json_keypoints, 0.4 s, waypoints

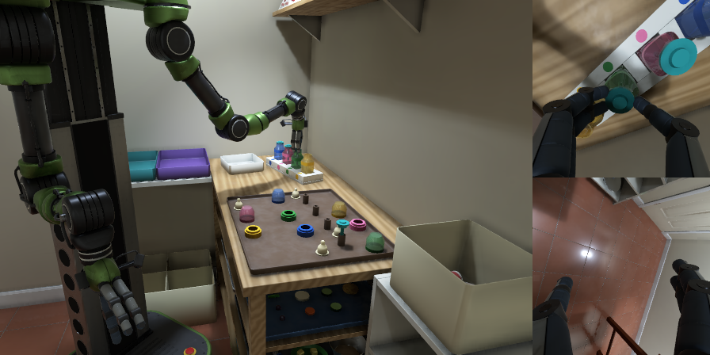R 471 -319 856, 66 -17 -73, 71 -18 68, 126, tips 0 -75 146, 12 74 147, -12 74 147. L 230 831 932, 0 -1 -100, -25 97 -1, 30, tips 0 24 145, 12 -24 146, -12 -24 146. Base. Camera 994 -642 1350, -51 80 -32, 84 54 0
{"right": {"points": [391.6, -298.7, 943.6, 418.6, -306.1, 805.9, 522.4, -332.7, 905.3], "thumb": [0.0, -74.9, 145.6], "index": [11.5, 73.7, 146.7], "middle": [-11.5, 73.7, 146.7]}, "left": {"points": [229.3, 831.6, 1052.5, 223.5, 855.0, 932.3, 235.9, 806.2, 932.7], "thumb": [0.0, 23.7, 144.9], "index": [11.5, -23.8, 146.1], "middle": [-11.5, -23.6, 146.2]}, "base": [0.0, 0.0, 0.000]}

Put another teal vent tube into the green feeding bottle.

{"right": {"points": [391.6, -298.6, 943.7, 418.6, -306.1, 806.0, 522.4, -332.6, 905.4], "index": [11.5, 73.6, 146.8], "middle": [-11.5, 73.6, 146.8]}, "left": {"points": [229.9, 832.2, 1050.6, 226.0, 848.4, 930.5, 234.6, 814.1, 930.8], "thumb": [0.0, 15.8, 142.9], "index": [11.5, -17.3, 144.4], "middle": [-11.5, -16.7, 144.4]}, "base": [0.0, -0.1, 0.000]}
